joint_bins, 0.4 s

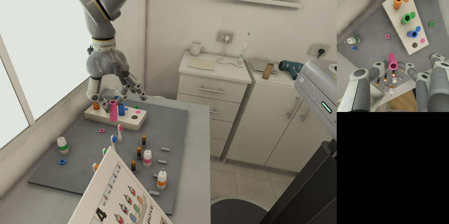R joints -29 61 -48 87 31 65 77, 669 -34 173, -3 -4 -100, -61 -79 5, 19, tips 0 -22 175, 30 100 174, 0 21 177, -30 101 174. Torso joints 905. Base. Camera 429 451 523, 9 -81 -58, -98 -18 10

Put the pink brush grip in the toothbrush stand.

152 124 130 145 138 112 88 8 128 128 128 128 126 129 128 128 128 128 126 129 128 128 128 128
